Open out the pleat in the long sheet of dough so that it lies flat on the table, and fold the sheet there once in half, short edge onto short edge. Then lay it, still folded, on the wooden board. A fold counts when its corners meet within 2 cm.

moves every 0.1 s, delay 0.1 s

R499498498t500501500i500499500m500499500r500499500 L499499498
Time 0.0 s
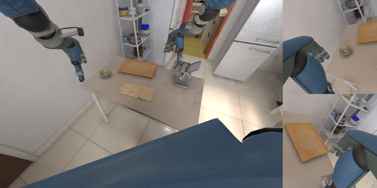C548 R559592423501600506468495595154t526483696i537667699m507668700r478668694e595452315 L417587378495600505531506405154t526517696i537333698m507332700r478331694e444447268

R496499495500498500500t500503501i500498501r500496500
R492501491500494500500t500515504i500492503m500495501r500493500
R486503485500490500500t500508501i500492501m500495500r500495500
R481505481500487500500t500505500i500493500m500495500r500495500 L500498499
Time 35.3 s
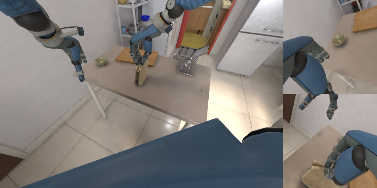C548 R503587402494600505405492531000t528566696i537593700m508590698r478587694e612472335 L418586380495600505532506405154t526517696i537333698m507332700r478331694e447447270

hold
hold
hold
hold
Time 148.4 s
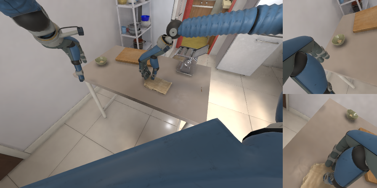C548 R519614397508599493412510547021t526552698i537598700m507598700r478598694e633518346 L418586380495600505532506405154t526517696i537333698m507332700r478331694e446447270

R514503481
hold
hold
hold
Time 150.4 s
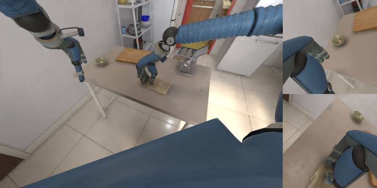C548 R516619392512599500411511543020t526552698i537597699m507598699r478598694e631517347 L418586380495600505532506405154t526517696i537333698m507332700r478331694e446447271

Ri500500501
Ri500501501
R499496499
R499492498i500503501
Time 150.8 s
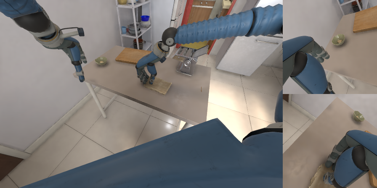C548 R515620392512599501411511543019t526552698i537596700m507597699r478598694e631517347 L418586380495600505532506405154t526517696i537333698m507332700r478331694e446447271

R500486498
R501482498i501503501
R502485498i500501500
Ri500500499
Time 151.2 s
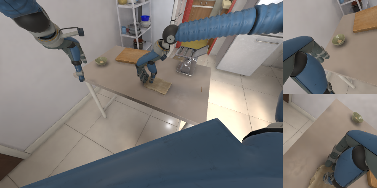C548 R516616392512599501411510543021t526552698i537599701m507597699r478598694e631516346 L418586380495600505532506405154t526517696i537333698m507332700r478331694e446447271

Ri500499499
R500498499
hold
hold
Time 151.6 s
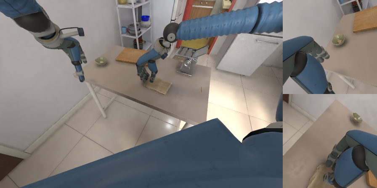C548 R516615392512599501411511543020t526552698i537598700m507597699r478598694e632515346 L418586380495600505532506405154t526517696i537333698m507332700r478331694e446447271

R505495496500500501500t500498500i500502500m500503500r500502500e506507497
R511492494500501503500t500496500i500504500m500505500r500505500
R519490491501501505500t500495500i500505500
R524489490501502507500m500503500r500504500
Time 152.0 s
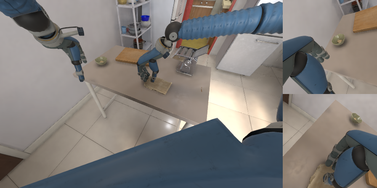C548 R518613391511599501411509544026t526549698i537601700m507601699r478602694e634516345 L418586380495600505532506405154t526517696i537333698m507332700r478331694e447447270

R528491489501502507500t500495500i500505500m500504500r500504500
R532495489501502508500r500504500
R535498490502502508500t500494500i500506500m500506500r500506500
R538500490503502508500t501497500i500503500r500504500
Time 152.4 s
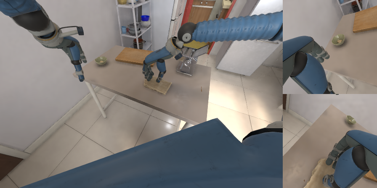C548 R526611388502600503411500546036t526544698i537606700m507605699r478607694e646520336 L418585380496600505532506405154t526517696i537333698m507332700r478331694e446447270

R539501490504502507500t501496500i500504500m500505500r500504500
R538502490503502506500
R534504490503501505500t500498500
R530507491502501504500
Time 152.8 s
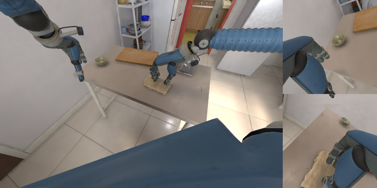C548 R538612386493599508413490547045t527540698i537611700m507611699r478611694e661528321 L418585380496600505532506405154t526517696i537333698m507332700r478331694e446447271

R524509491
R518510492500501501500
R511507494500500501500
R505503496500500500500
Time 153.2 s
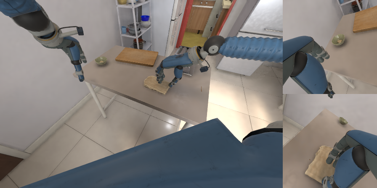C548 R543617383489599510413486547046t527539698i537611700m507611699r478612694e666536310 L416587379495600505532506406154t526517696i537333698m507332700r478331694e444448269

hold
hold
hold
R500502499
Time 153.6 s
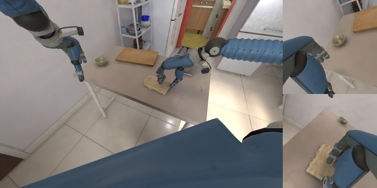C548 R544617382489599510413485547046t527539698i537611700m507611699r478612694e667538308 L416587379495600505532506406154t526517696i537333698m507332700r478331694e444449269

R500506499
R500510499
R499511499
R499509499
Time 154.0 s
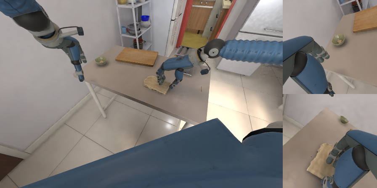C548 R544620383489599510413486547046t527539698i537611700m507611699r478612694e667538309 L416587379495600505532506406154t526517696i537333698m507332700r478331694e444448269

R499507498
hold
R499502499t500503500i500497500m500497500r500497500
R498501500501500501500t500506499m500499500r500495500
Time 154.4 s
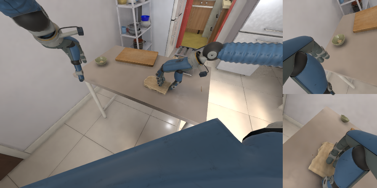C548 R544622382489599510413486547045t526539698i537610700m507611699r478611694e667538309 L416587379495600505532506406154t526517696i537333698m507332700r478331694e444448269

R497501500501500502500t501514497i499493498m500497499
R497501501502500503500t502523494i499489497m500495498r500496500
R497501501502500504500t503527492i499486496m500493498
R497500500503500504500m500494499
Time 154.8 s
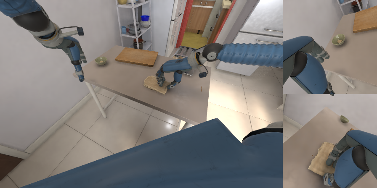C548 R544623383487599510413484547022t528556694i536601697m507606698r478606694e667538309 L416587379495600505532506406154t526517696i537333698m507332700r478331694e444449269

R497499500503500504500t501512497i500493499m500495500r500498500
R496499500503500504500i500495500m500496500r500497500
R496499500502500504500t500505499m500496499r500496500
R496500501502500504500t500507499i500494499m500495500r500495500
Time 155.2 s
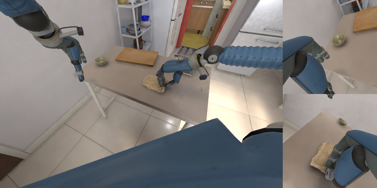C548 R542623384483598513414479547002t529569691i536593696m507600697r478603694e668539307 L415587379495600505532506406154t526517696i537333698m507332700r478331694e444449269

R496500501502500504500t500508498i500493498r500495500
R496499501502500504500t500509498i500492498m500496500
Rt500510497i500491498m500496499r500496500
Ri500490498
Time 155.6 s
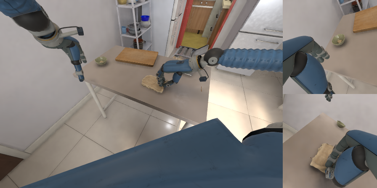C548 R541623384479596515415474546000t529570692i536593697m507594697r478597694e669540306 L416587379495600505532506406154t526517696i537333698m507332700r478331694e444449269

R498499499t500511496i500489497m500496499r500496500
Rt500512496
Ri500489496m500497500
Rt500513495i500488496r500498500
Rm501497500
Rt501513495i499487496r500498500
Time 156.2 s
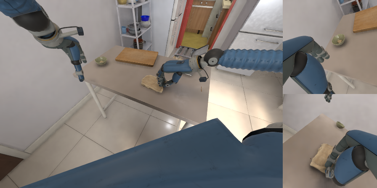C548 R541623385478596515415473546000t529571693i537592698m507591697r478592694e669540306 L415587379495600505532506406154t526517696i537333698m507332700r478331694e444449269

Rt501514495m500497499
Rm500497499r500498500
Rt501515494i500487495m500497499
Rt501515494i500486495m500496499r500498500
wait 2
Rt501516494
R499498499
R499497499
R499495499i499486495r500499500
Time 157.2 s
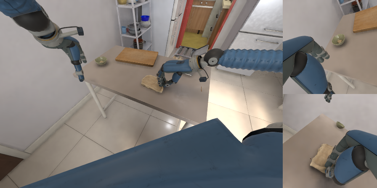C548 R541623385478596515415473546000t529571694i537591698m507589697r478589694e669540306 L416587379495600505532506406154t526517696i537333698m507332700r478331694e444449270

R499494499
R499491499t501516493i500485495
R499489499m500496499
R498486499
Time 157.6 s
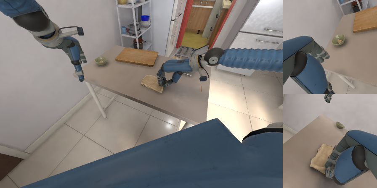C548 R541622384478596515415473546000t528571694i537591699m507589697r478588694e669540306 L415587379495600505532506406154t526517696i537333698m507332700r478331694e444449269

R497484499
R495481500t501515494m501496498r500499500
R494479502
R493479503
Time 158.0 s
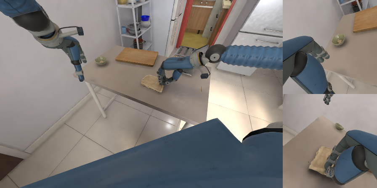C548 R540618385478596515415473546000t528573693i538587698m507588698r478588694e669540305 L416587379495600505532506406154t526517696i537333698m507332700r478331694e444449269

R494484503
hold
Rm500495498
hold
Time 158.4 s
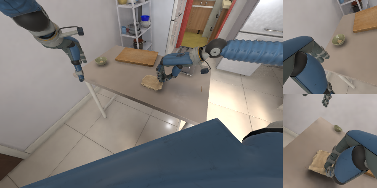C548 R538613386478596515415474546000t528573693i538587698m507589698r478587694e668538307 L416587379495600505532506406154t526517696i537333698m507332700r478331694e444449269

Ri499488496
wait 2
Rt502516494i499487495r500499500
R499496499
R497493500
R495488501m501495498
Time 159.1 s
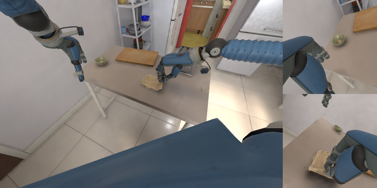C548 R538613386478596515415473546000t528573694i538587698m507588698r478586694e668538307 L416587379495600505532506406154t526517696i537333698m507332700r478331694e444448269

R494484502
R492482503
R491481504r500499500
R490481504m500494497
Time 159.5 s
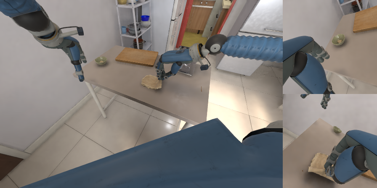C548 R537609387478596515415473546000t528573694i538587699m508588698r478586694e667537308 L416587379495600505532506406154t526517696i537333698m507332700r478331694e444448269

R491482503
R492484502
hold
hold
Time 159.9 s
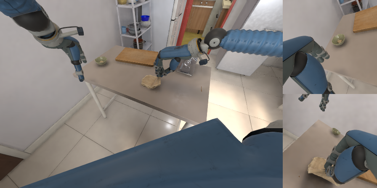C548 R536602389478596515415474546000t528573694i538587699m507588698r478585694e667532312 L418585380495600505532506405154t526517696i537333698m507332700r478331694e446447271

hold
hold
hold
Rt502516493i499486495m500498499
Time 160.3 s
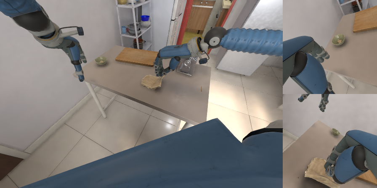C548 R536601389478596515416473546000t528574694i538587699m507585697r478585694e667532312 L418585380495600505532506405154t526517696i537333698m507332700r478331694e446447271

hold
Rt499492504i499498501m500500503r500495500
Rt499483505i499505501m500508503r500508500
R502501497500500499500t499484504
R506505495499500498500t500492501i500503500m500504500r500507500
